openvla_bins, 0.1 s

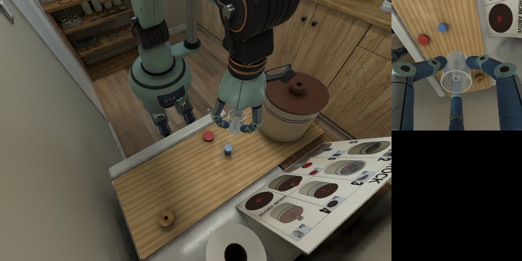R 96 -22 437, 8 56 83, -30 80 -51, 32, tips 0 -24 146, 20 12 146, -21 11 146. Base. Camera 647, -8 -56 -83

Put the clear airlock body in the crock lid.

139 117 129 128 128 128 31 128 128 128 128 128 128 128 128 128 128 128 128
